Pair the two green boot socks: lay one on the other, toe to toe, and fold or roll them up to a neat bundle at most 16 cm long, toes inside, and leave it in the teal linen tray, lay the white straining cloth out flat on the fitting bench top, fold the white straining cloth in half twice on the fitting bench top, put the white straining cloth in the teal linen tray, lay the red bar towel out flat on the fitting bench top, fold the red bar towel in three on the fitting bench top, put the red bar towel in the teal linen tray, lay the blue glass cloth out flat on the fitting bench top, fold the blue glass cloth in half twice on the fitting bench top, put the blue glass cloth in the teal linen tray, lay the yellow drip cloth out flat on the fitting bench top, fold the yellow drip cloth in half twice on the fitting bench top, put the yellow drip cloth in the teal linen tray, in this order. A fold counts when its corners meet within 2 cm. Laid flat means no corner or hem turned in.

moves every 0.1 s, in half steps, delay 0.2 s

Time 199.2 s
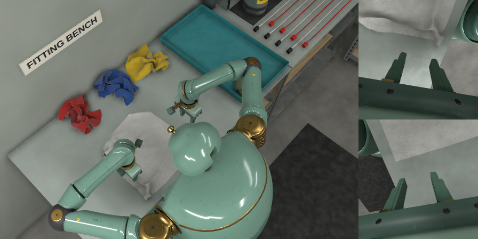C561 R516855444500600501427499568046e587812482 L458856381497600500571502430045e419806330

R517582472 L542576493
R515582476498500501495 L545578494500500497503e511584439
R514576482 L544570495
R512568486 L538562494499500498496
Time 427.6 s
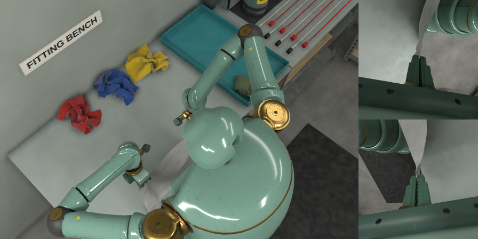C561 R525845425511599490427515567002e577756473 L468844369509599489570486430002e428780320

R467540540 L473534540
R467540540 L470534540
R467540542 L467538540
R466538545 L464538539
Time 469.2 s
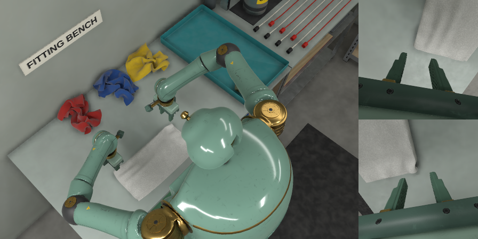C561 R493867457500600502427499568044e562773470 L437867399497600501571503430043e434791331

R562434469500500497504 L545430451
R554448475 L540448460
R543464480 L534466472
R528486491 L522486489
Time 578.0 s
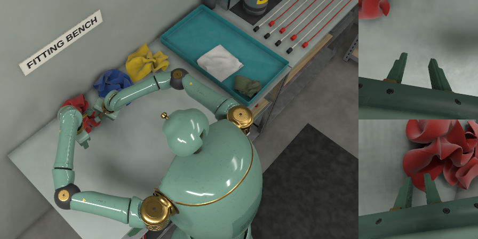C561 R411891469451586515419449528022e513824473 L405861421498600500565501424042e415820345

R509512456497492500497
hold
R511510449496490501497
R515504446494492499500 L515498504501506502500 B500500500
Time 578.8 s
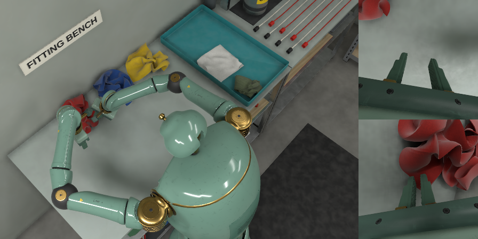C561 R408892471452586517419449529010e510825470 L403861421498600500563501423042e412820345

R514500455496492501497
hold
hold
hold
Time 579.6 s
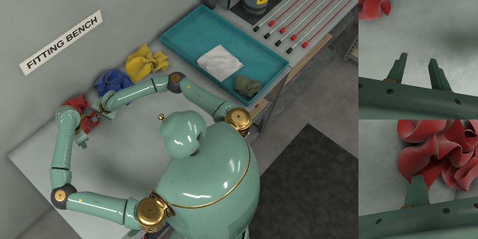C561 R408892471451586517419449529000e510825470 L402861421498600500563501423042e412820345

R529506456498494497500 L513496500
R538506457495498494500
R545508456492500493500
R549512458491500492500
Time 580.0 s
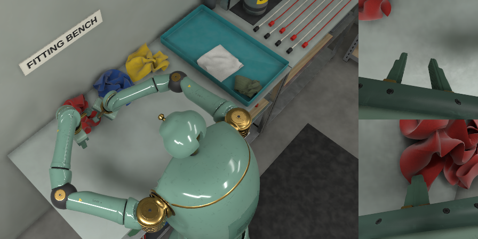C561 R410893471452586518419449529000e512825471 L403861421498600500563501422042e412820345

R553516460493500490500
R554518462492502489500
R555520463490502490500
R556522465490502490500
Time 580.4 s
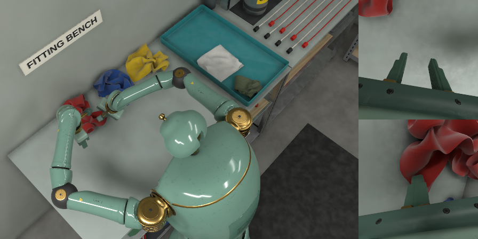C561 R418893471456588517419453535000e516823475 L403861421498600500563501422042e412820345

R558524467492502489500
R557524469490502487500
R557526472490502487500
R557526472492502486500
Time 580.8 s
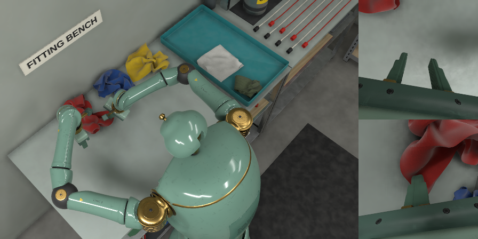C561 R426893470461591516420458543000e520822479 L403861421498600500563501422042e412820345

R558526474492504486500
R558526477492504486500
R557524479493504488500
R557524479493504488500
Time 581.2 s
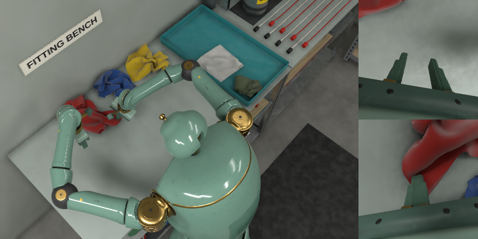C561 R435893469467593514421464550000e525820483 L403861421498600500563501422042e412820345

R556524481492504486500
R555522483492504486500
R556520485493504488500
R555520486493506488500
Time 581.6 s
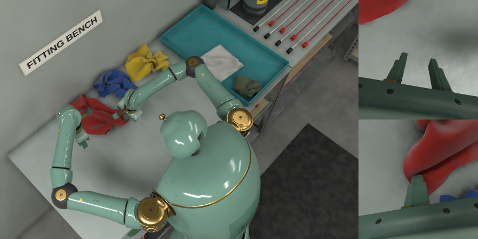C561 R444893468473595512422471555000e529818485 L403861421498600500563501422042e412820345

R552518489493506488500 L511496502
R546518491494504489500
R538516491496504491500
R531514494497504492500
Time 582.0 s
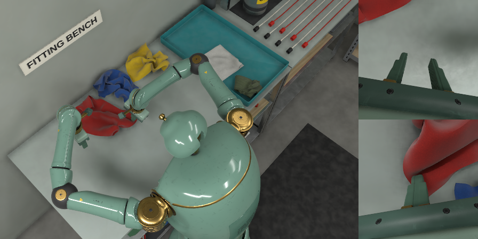C561 R454893467479597510423478560000e533816488 L403861421498600500563501422042e412820345

R520514497
hold
hold
hold
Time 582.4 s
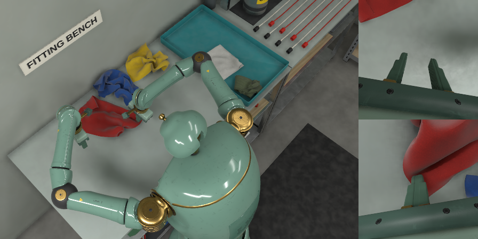C561 R459893466483598508423482562000e536815489 L403861421498600500563501422042e412820345

R506504498498500497500 L516480511501508502505
R508492497496500495508 L520462523500512503500
R506476495495500494500 L523442538501518504500
R505458496497498492507 L525434544502522503500
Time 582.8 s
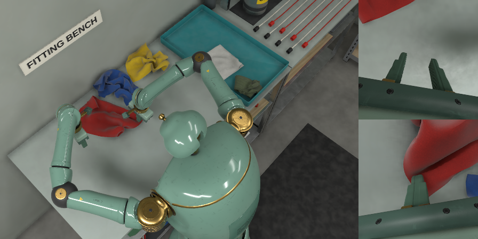C561 R459893466485599507423484562000e536815489 L403859423498600500562501421047e412819346

R506444498497496492500 L525444536502524503500
R504434502496494491511 L522464523501522504500
R506426508496492491500 L518482511501516504500
R510420510498488491511 L521492504502510503504
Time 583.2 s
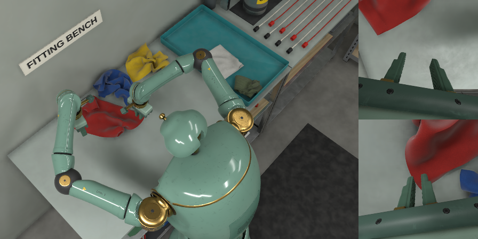C561 R460883466490599504421490561024e536810488 L405848430498600500553501415047e416811355

R512420516498486491500
R513418520498486491509 L520496500504508505497
R514422522498486491500
R513426520500486493504
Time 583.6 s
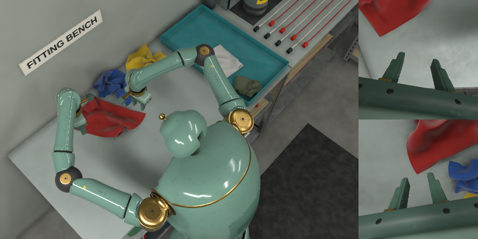C561 R461866470496600502416496554044e538802487 L404847431498600500551501414048e416810356

R511442514499488496500
R512460509499492496500
R508482501
hold
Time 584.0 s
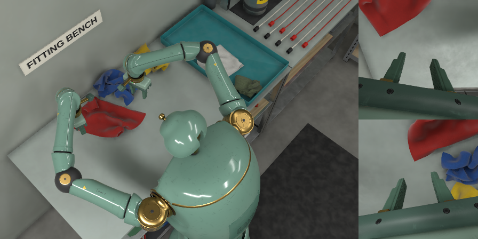C561 R463851475500600500412500548048e540795485 L404847431497600501551502414048e416810356

R507502492502496499500
hold
hold
hold
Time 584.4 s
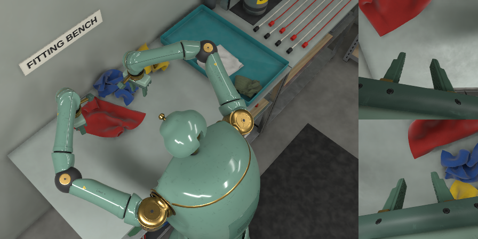C561 R463850476501600500412501547048e540794485 L404847431497600501551502414048e416810356

R504502489 L520494500
L519494498
hold
R506502491
hold
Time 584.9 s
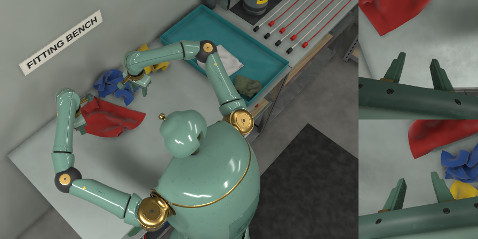C561 R463850476501600500412501547048e540794485 L404847431497600501551502414048e416810356

hold
R506506491500504500500
R506510491500512500500e456522488 L523494500500506503500
R506516491500518500500 L522494499500504503500
R504520489500524500500 L522492496501504504503
R504526489502530499500 L521494492502502503500
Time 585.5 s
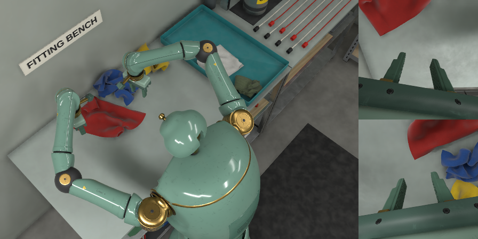C561 R462851476501600500414501551048e540793484 L404847431498600500552501414048e416810356

R502528489502534499503 L522494489502502503497
R502528489500536500500 L522496486501502504500
R504530489500536500497 L524494485500500503496
R506532488500534500500 L524494482501500502500
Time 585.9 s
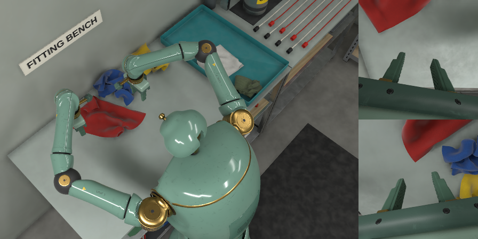C561 R462855475501600501428500570051e539793484 L404846429498600500555501417048e416809354

R503534488500534500497 L523494480501500502500
R503534488500536500500 L520494477500500503500
R503534488502536499500 L520494477500500503500
R503534488502536499500 L521494474501498502500
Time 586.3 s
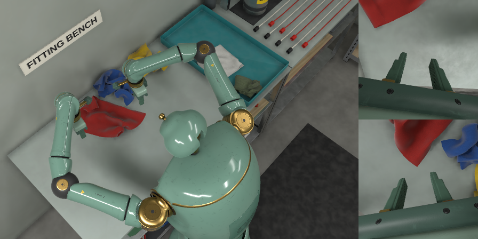C561 R461862474501600500451500587045e538794484 L404846425498600500560501420044e415809350

R503534488500534500500 L518494471501498502503
R506536488500534500500 L518494467500496500500
R509538488500536500503 L519492466500496500497
R506536488500536500500e453536488 L516492465498496501500
